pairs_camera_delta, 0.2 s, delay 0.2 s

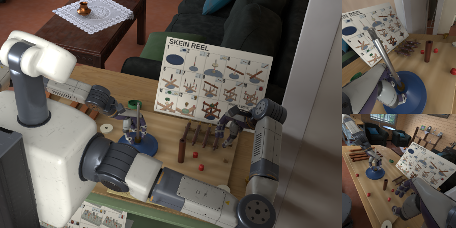R 164 79 1483, -38 76 52, -25 -63 73, 30, tips 14 24 125, 24 69 126, 7 69 125, -10 40 66, -22 39 59. L -122 87 1695, 18 91 38, -75 38 -54, 22, tips 16 -21 124, 15 -72 126, 6 -43 74, -10 -41 66, -21 -39 59. Base. Camera 1928, 6 -77 -64

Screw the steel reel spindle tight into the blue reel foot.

R: position x=+0 y=+0 z=+0 grip=+1 thumb thumb_x=+0 thumb_y=+0 thumb_z=+0 index index_x=+0 index_y=+1 index_z=+0 ring ring_x=+0 ring_y=+0 ring_z=+0 little little_x=+1 little_y=+0 little_z=+0 | L: position x=+1 y=+0 z=+0 rotation rx=+2.8 ry=-35.0 rz=-29.5 grip=+1 thumb thumb_x=+1 thumb_y=+0 thumb_z=+0 index index_x=+0 index_y=+0 index_z=+0 middle middle_x=+0 middle_y=+0 middle_z=+0 ring ring_x=+0 ring_y=+0 ring_z=+0 little little_x=+0 little_y=+0 little_z=+0 | base forward=+0 left=+0 turn_left=+0.0
